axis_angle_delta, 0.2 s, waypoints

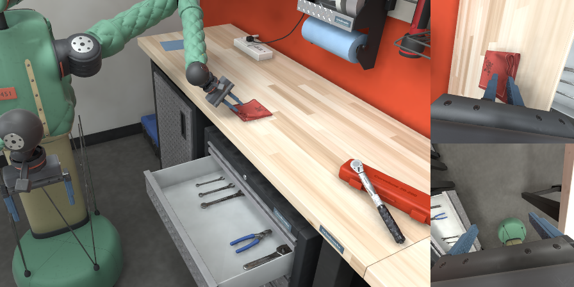R 781 3 504, 0 0 -100, 0 -100 0, 110. L 386 745 396, 26 69 -67, 0 -70 -72, 20. Camera 1556 49 1139, -74 38 -56, 45 89 1

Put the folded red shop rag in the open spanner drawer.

right position: 0.0 0.0 0.0; rotation: 0.27 -0.77 -0.57 0.1
left position: 0.0 0.0 0.4; rotation: -1.00 -0.02 0.00 6.3
